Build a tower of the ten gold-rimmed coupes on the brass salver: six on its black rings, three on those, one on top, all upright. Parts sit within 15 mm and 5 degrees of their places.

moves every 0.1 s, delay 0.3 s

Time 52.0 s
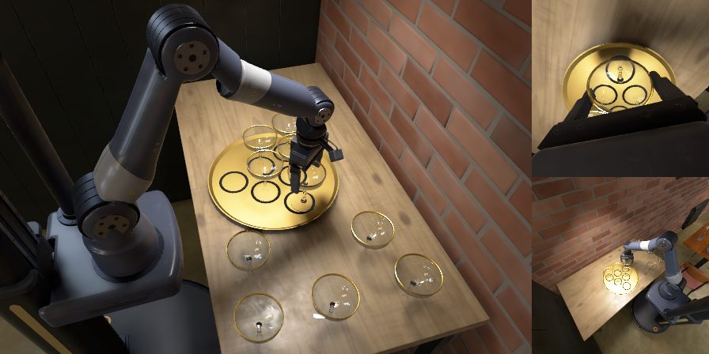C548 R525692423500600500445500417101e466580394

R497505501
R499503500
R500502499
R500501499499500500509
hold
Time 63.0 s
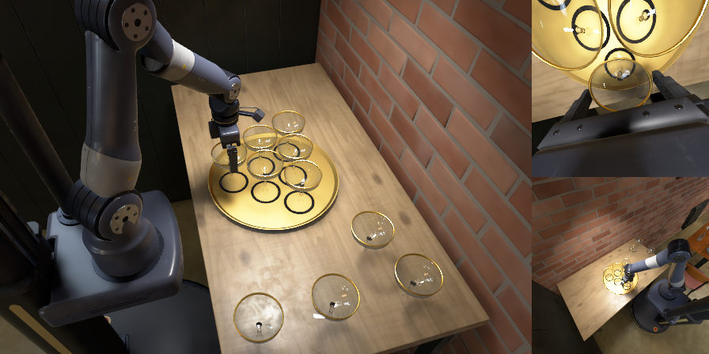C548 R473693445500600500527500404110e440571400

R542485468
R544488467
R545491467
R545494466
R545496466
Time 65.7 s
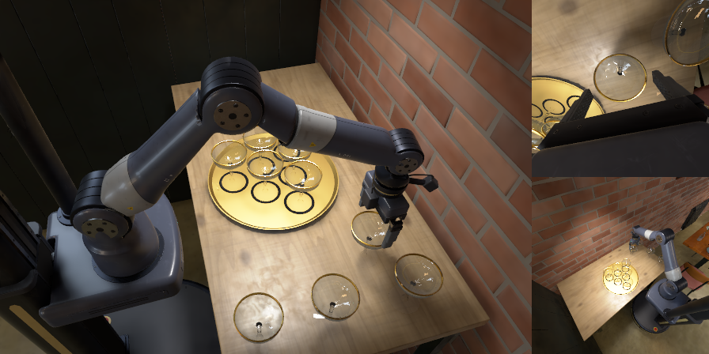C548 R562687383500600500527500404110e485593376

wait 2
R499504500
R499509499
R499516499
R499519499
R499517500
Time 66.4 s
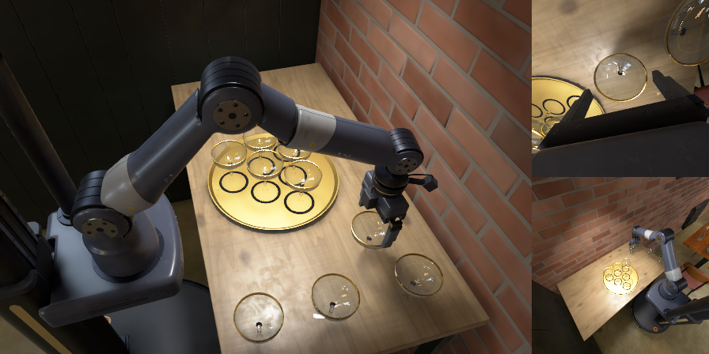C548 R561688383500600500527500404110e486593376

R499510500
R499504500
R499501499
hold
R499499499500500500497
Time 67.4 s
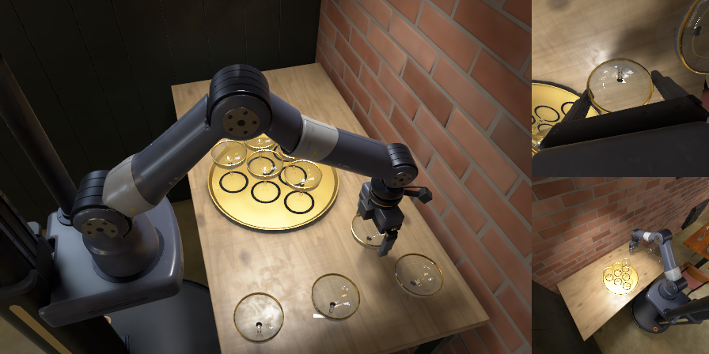C548 R562697383500600500527500404107e488597377

R499499499500500500497
R499499500500500500497
R499499500500500500497
hold
hold
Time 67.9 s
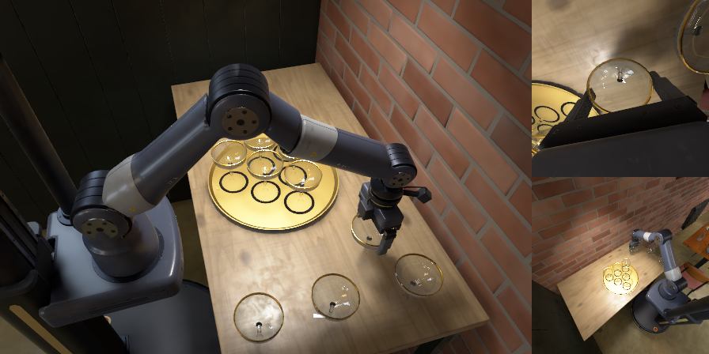C548 R561697383500600500527500404100e488596377

hold
R499492500500500500497
R499483500
R498469502
R496457506
R491452514
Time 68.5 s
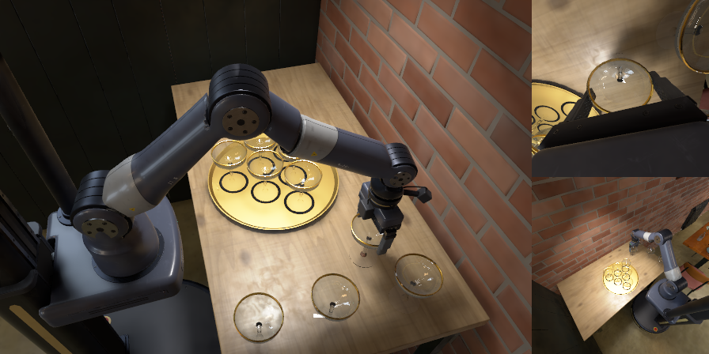C548 R561696383500600500527500404100e488596377

R487452521
R482456528
R479462533
R476469537
R474474540
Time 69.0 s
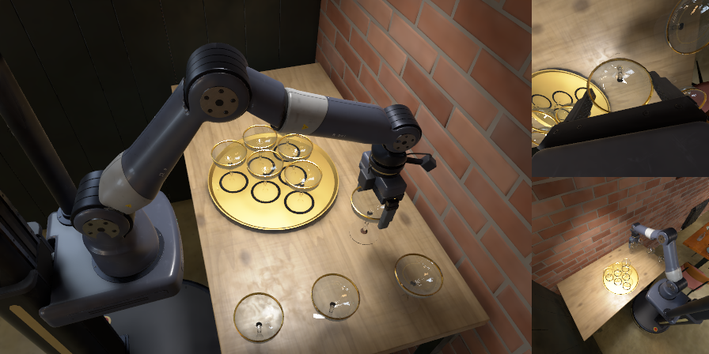C548 R558675388500600500527500404099e479587379

R472479543
R472483545
R471487545
R471489545
R470492545
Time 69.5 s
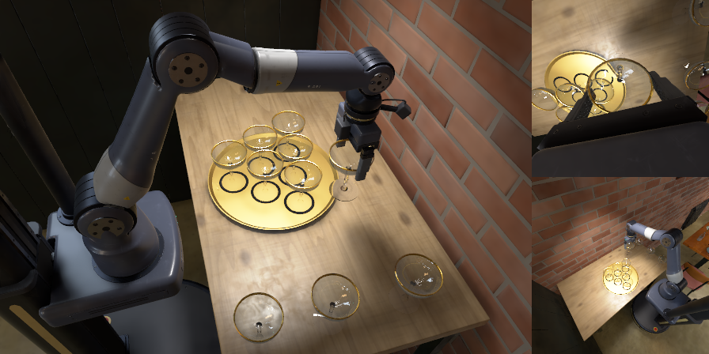C548 R545659409500600500527500404099e467579385

R470495546
R471498546
R471500545
R471503545
R471505545
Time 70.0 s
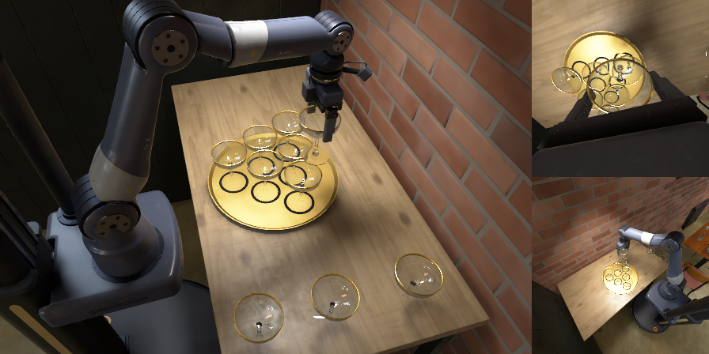C548 R529654434500600500527500404099e458576393

R474508540
R479510532
R486510520
R492508510
R497504503
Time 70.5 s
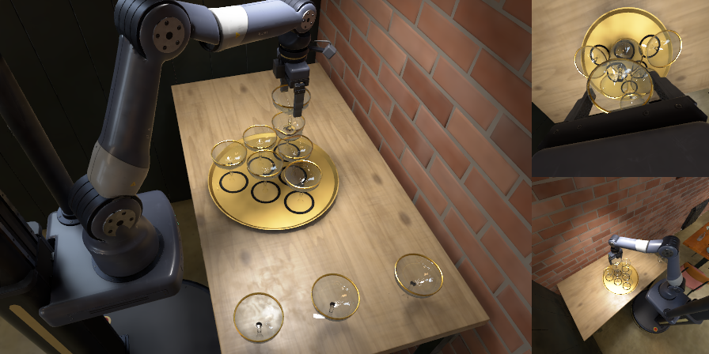C548 R513657458500600500527500404099e453577403

hold
hold
hold
hold
hold
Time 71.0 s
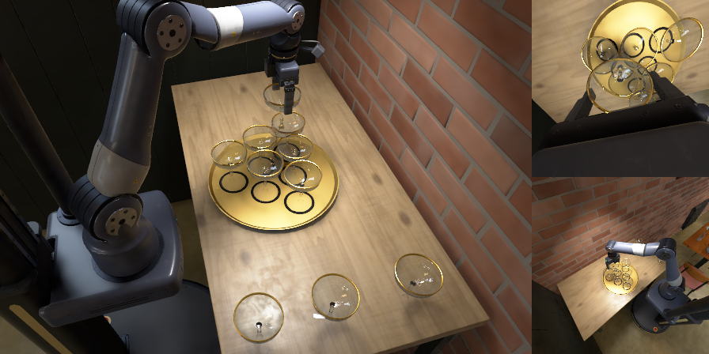C548 R509660464500600500527500404099e453578406

R500499497
hold
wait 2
R499501499500500499500
R499504498
R499506498
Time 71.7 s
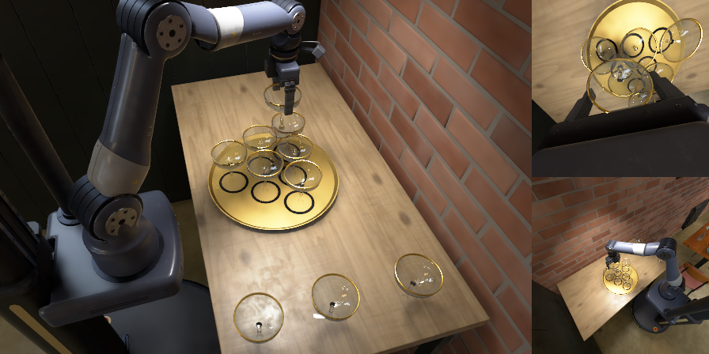C548 R509661464500600500527500404099e453578406

R500506498
R500505499
R500503499
R499502499
R499501499500500500511
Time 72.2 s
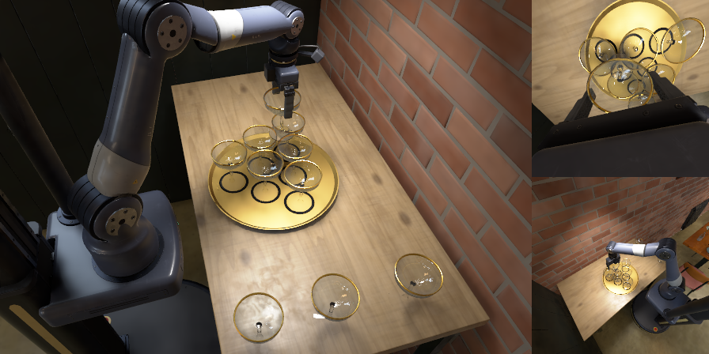C548 R509664464500600500527500404099e453578406

hold
hold
hold
hold
hold
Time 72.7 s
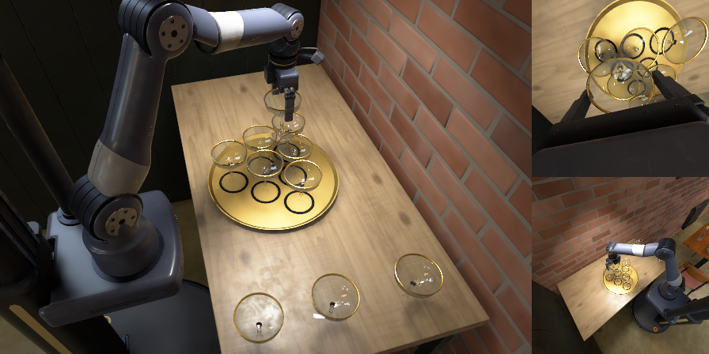C548 R509665464500600500527500404110e453579407

R500492498
R500483498
R500473495
R501469489
R504473474
R507481459
R509492449
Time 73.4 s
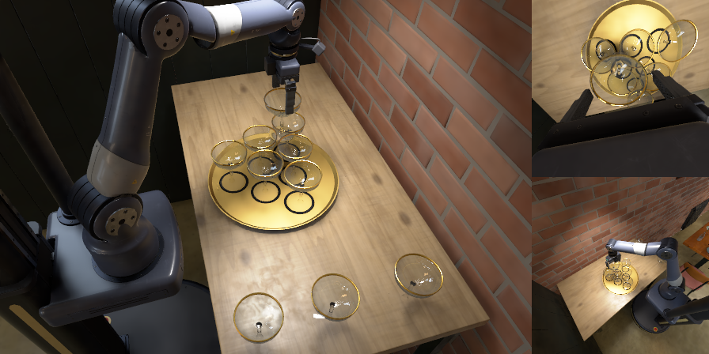C548 R509657462500600500527500404110e452577405

R509500446
R509505446
R510508445
R510511445
R509512446500500500500
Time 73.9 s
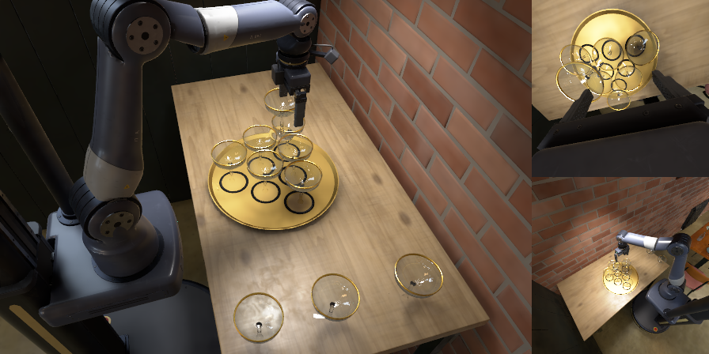C548 R514651439500600500527500404110e448572393

R509513446
R510514446
R509516447
R509516448
R509517448
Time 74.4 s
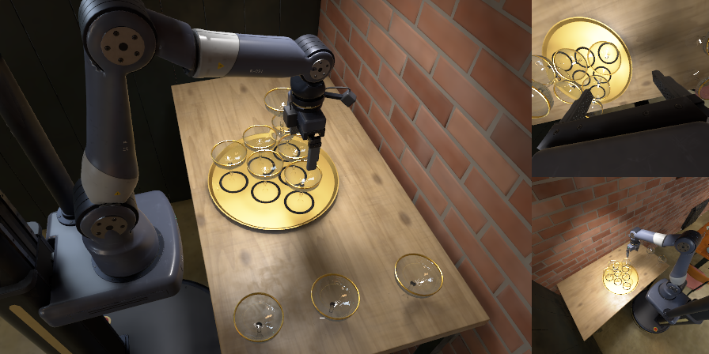C548 R520658410500600501527501404110e446569382

R509518449
R509519448
R510519448
R509520449
R509520450
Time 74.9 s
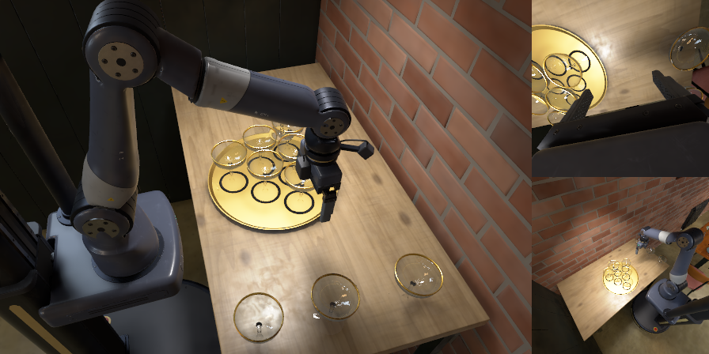C548 R526667382500600501527500404110e451570375

R509521450
R508522452
R507522456
R506520464
R505515476
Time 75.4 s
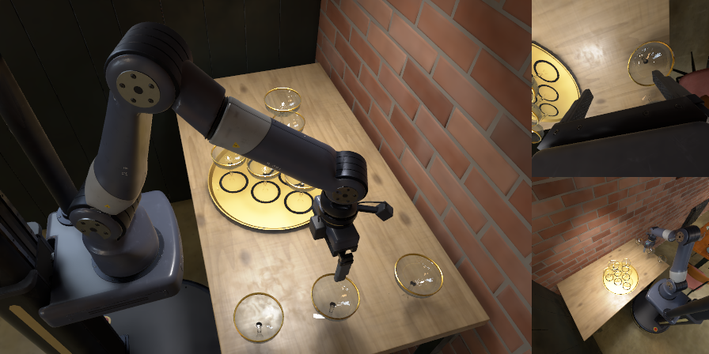C548 R532678355500600500527500404110e460574366

R502510487
R501504495
R500501499500500500500
hold
hold
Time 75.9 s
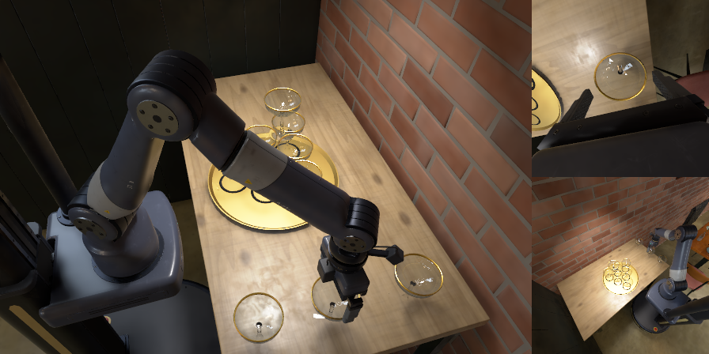C548 R535687340500600500527500404110e468579358

R499499500
hold
hold
R499500501
hold
R499499501
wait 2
R500505500
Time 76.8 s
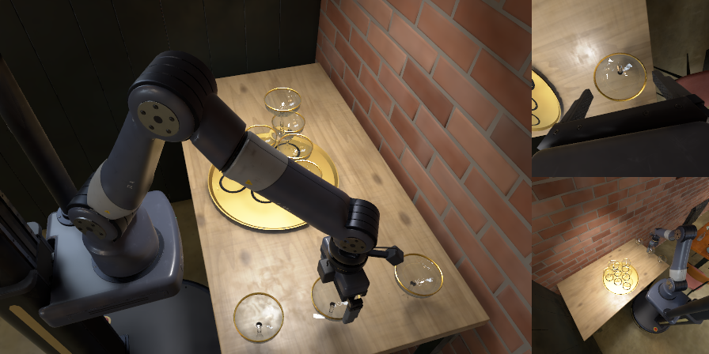C548 R535687341500600500527500404110e468580358

R500510500
R500516500
R499520500
R499518500
R499511500
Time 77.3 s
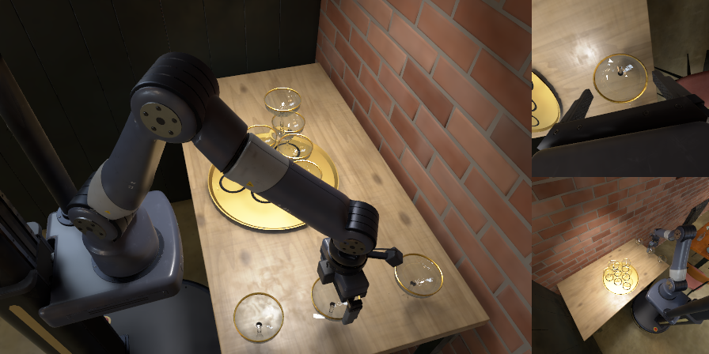C548 R535689341500600500527500404110e469580358

R499504500
hold
hold
R500500500500500500497
hold
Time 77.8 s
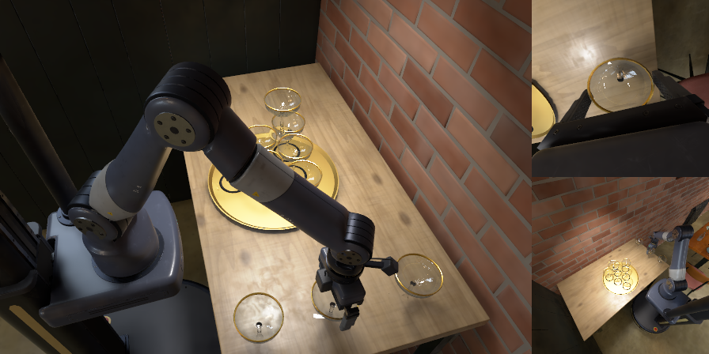C548 R535697341500600500527500404110e473583357

R499499500500500500497
hold
R499499500500500500497
hold
R500500500500500500497
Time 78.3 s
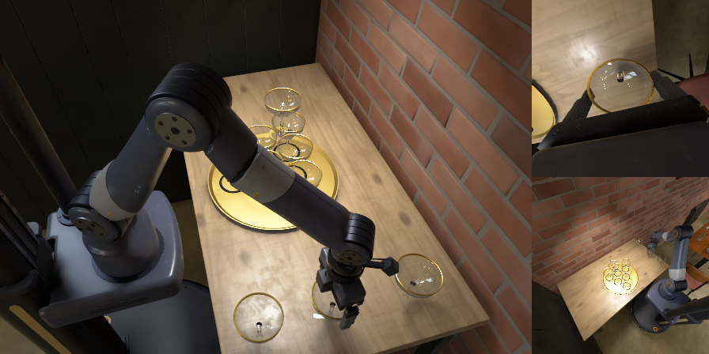C548 R535697341500600500527500404104e473583357

hold
R499500500500500500497
hold
R499500500500500500497
hold
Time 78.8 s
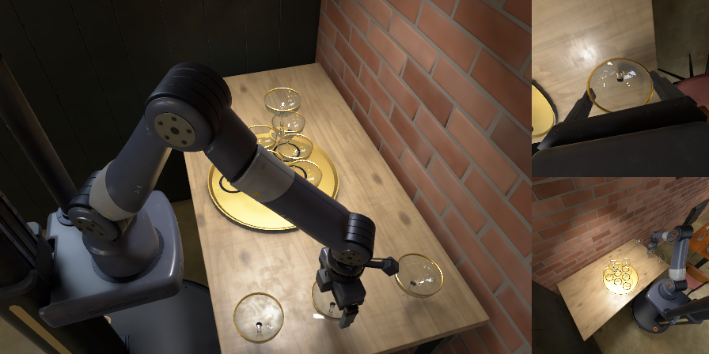C548 R535697341500600500527500404100e473583357

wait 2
R499493500
R499485502
R496473509
R491465519
R485465530
R481469537
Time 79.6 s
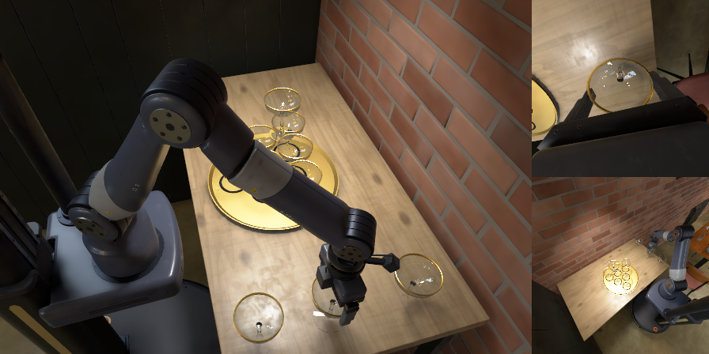C548 R534693341500600500527500404099e472582357

R479472542
R478475544
R478478545
R478480545500500500500
R478480546
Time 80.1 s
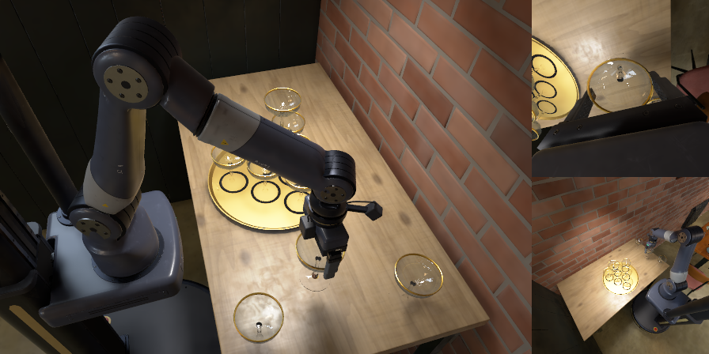C548 R525676360500600500527500404099e457572366

R478481547
R478483547
R478485547
R478486547
R478486548
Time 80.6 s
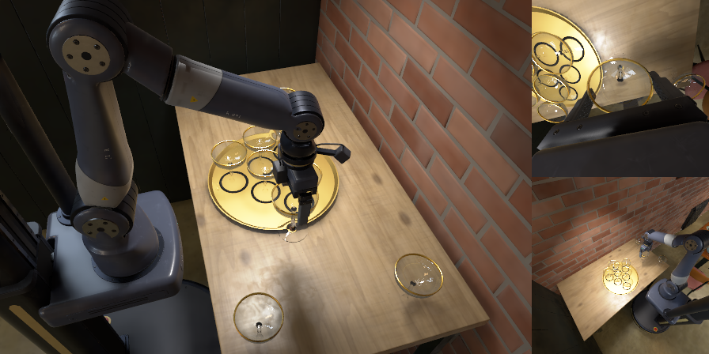C548 R513665385500600499527499404099e441567374

R477487549
R478489549
R478491549
R479492550
R479495551
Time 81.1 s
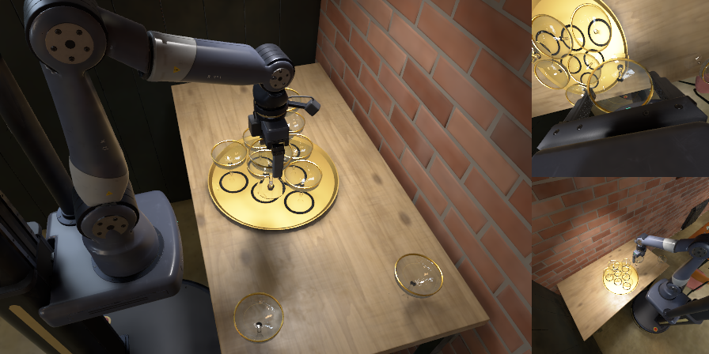C548 R500658411500600500527499404099e432565377

R480499549500501500500
R484504544
R488509536
R494511523
R498510511
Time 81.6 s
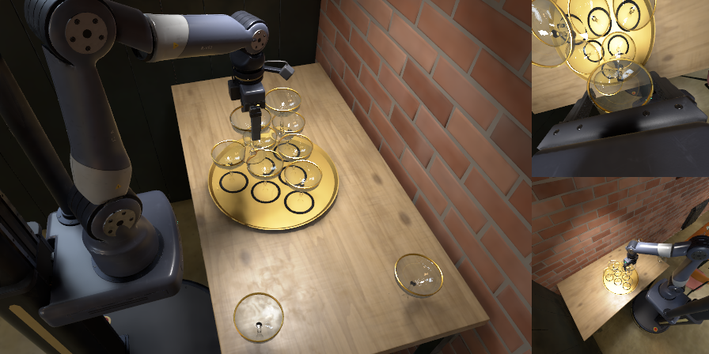C548 R488656437501600499527499404099e431566382

R500506503
hold
hold
hold
hold
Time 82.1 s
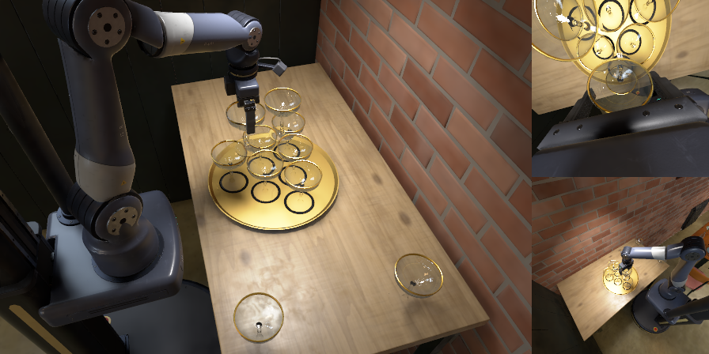C548 R486661446500600499526499404099e435567389

hold
R501499499
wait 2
R500499498
hold
R500500499
R502502502
R504504504
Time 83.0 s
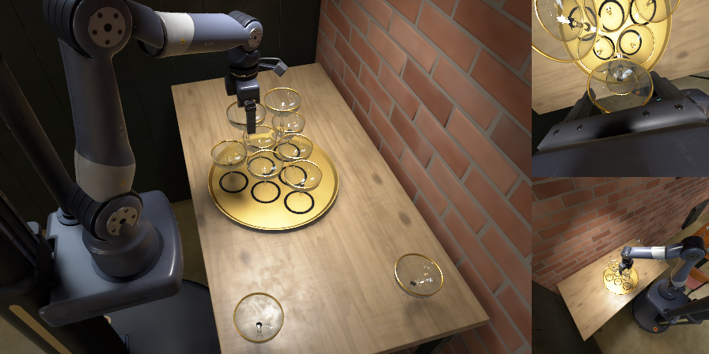C548 R486661446500600500526500404099e435567389

R505505503501500500500
R504506502
R502505500
R500503500
R499501499
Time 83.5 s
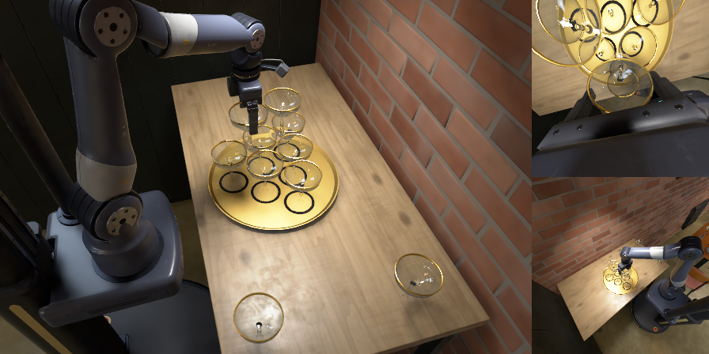C548 R488663447500600500526500404099e436568391

R499501499500500500511
hold
hold
hold
hold
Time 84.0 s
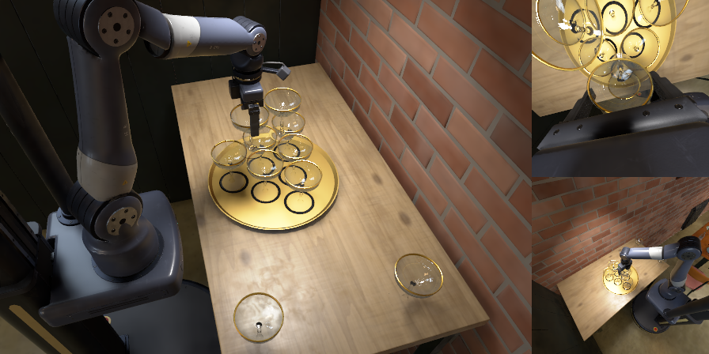C548 R488664447500600501526501404101e437568391

hold
R500493499
R500485498
R500475496500500500500
R500470491
R501473478500501500500
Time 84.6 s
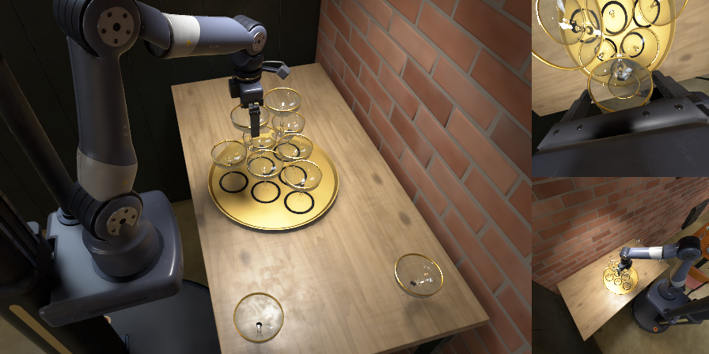C548 R488663447500600500526500404110e437568391

R501481464500503500500
R501491453499504501500
R502499448499504500500
R503505447500505500500
R502508447500506500500
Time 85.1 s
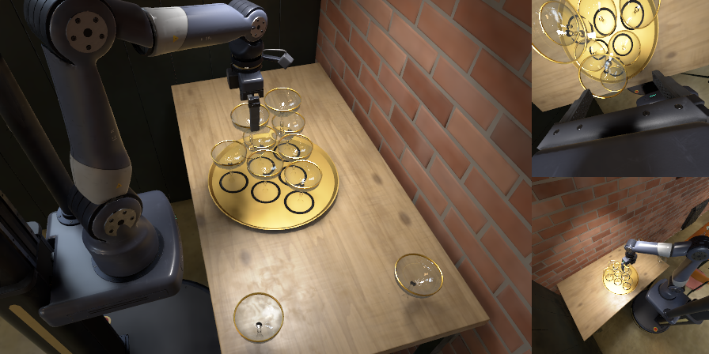C548 R489650436500600500524500403110e431566383

R502511447499506500500
R502513448499505500500
R502515448500505500500
R503516448500506500500
R503516448499507500500
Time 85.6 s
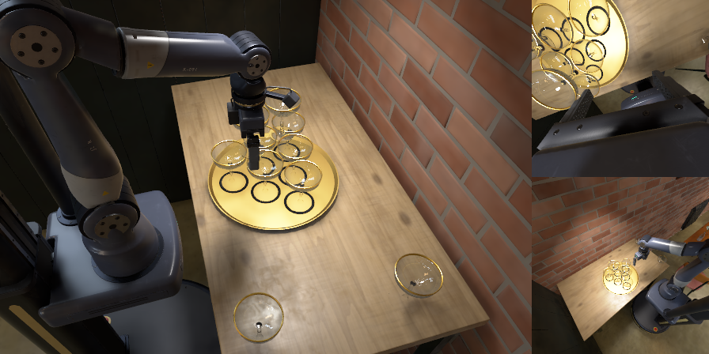C548 R491654408500600500514500401110e422564373

R502517449499506500500
R502518449499506499500
R503519449499506499500
R503520449499506500500
R502521450499506500500
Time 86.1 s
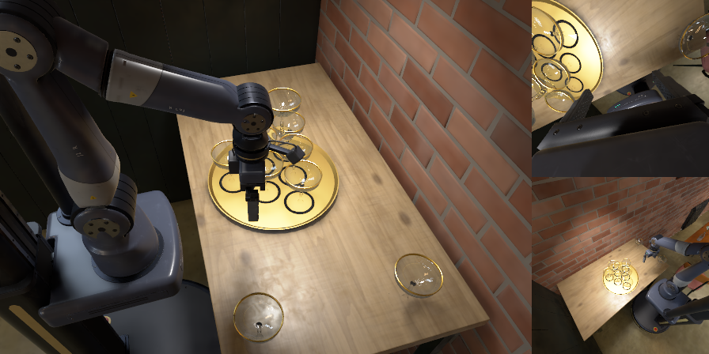C548 R492663380499600501503501400110e419564371

R502521450499505500500
R502521450499505500500
R503522451499505500500
R503523453499504500500
R502522459499503500500
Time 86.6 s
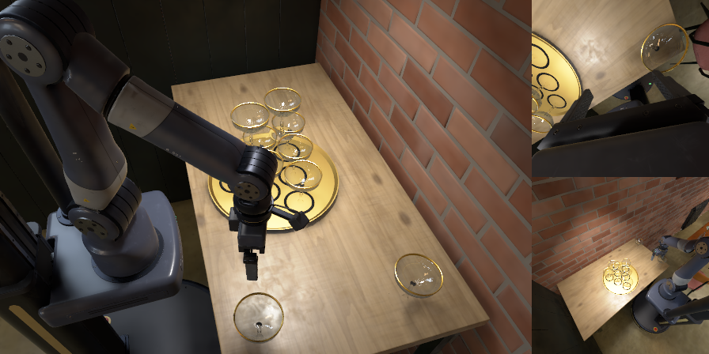C548 R494674353500600501493501400110e428564369

R501520466499502500500
R501516476
R501511487
R501505495
hold
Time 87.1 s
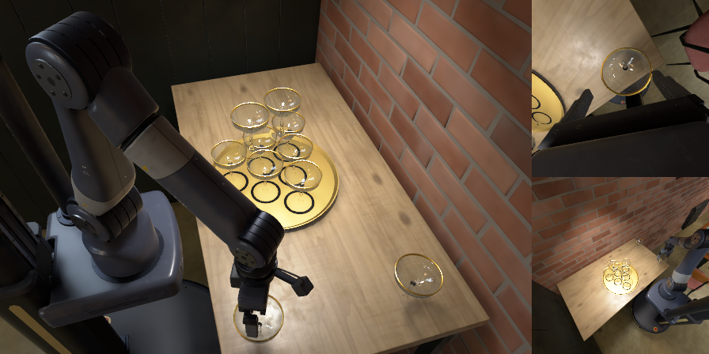C548 R495685332499600501486500401110e441567360

hold
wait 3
R499500501
hold
hold
R500500500
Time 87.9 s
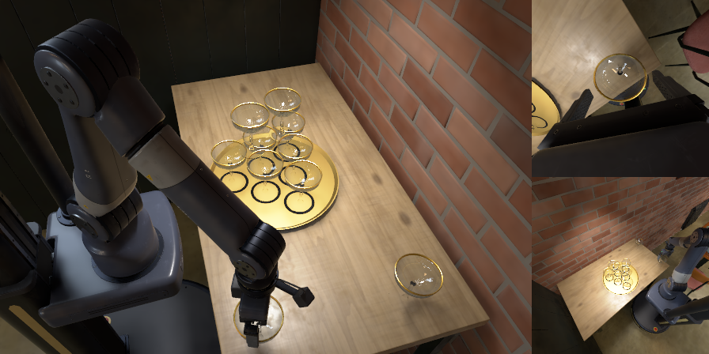C548 R495688329499600500487500401110e444569357

hold
R500501500
R500504500500501499500
R501509500
R500516499
R500520500
R500517500
R500511500
